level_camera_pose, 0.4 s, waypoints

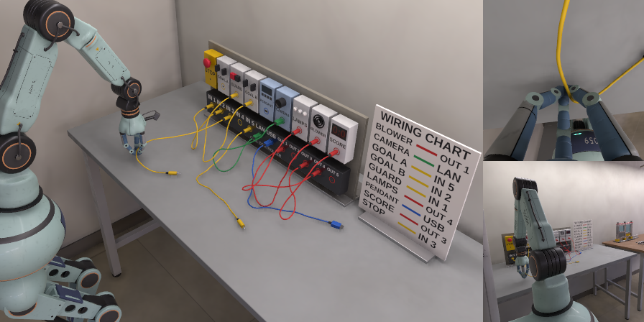R -376 1007 1449, 0 100 0, 0 0 -100, 0, tips 0 -5 148, 5 2 148, -4 3 148. Base. Camera 1044, 0 59 81, 100 1 0
R406752612500600500500500400000t500500500i500500500m500500500 B500500500

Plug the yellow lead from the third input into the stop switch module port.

R406756612t500500498i498500497m501499497
